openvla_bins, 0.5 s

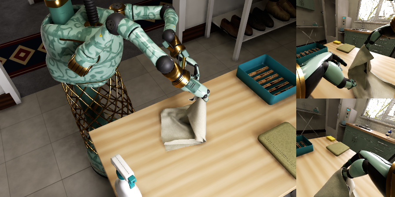R 197 -6 917, 41 34 85, 67 51 -53, 0, tips 11 33 105, 15 43 105, 5 38 53. L 154 -65 1021, -12 99 -1, -98 -12 18, 31, tips 12 -9 104, 13 -70 106, 5 -37 63. Camera 1626, -6 -68 -73

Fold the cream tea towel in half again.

129 127 129 119 106 109 0 128 128 128 128 128 128 128 128 128 126 129 120 130 138 104 94 128 125 128 128 129 128 128 128 128
